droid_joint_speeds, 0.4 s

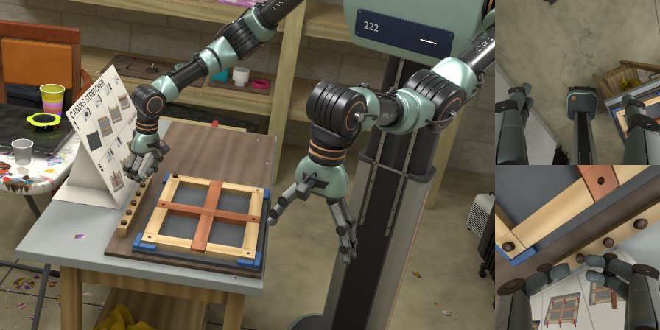R joints -6 41 63 47 -64 -19, 328 -560 67, 0 0 -100, 100 0 0, 19, tips 0 -19 130, 12 17 131, -12 18 130. L joints 51 -15 52 -10 -104 100, 639 93 340, 0 0 -100, 0 -100 0, 126, tips 0 75 145, 12 -74 147, -12 -74 147. Torso joints 932. Base. Camera 1446 429 891, -77 -45 -45, -56 82 13

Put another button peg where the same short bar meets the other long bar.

[0.01, -0.01, -0.02, 0.00, 0.01, -0.01, 0.85, 0.000, 0.000, 0.000, 0.000, 0.000, 0.000, 0.000, 0.000, 0.000, -0.01, 0.00, 0.01, 0.00, -0.01, 0.00, 0.00, 0.000, 0.000, 0.000, 0.000, 0.000, 0.000, 0.000, 0.000, 0.000, 0.000, 0.000, 0.000, 0.000]
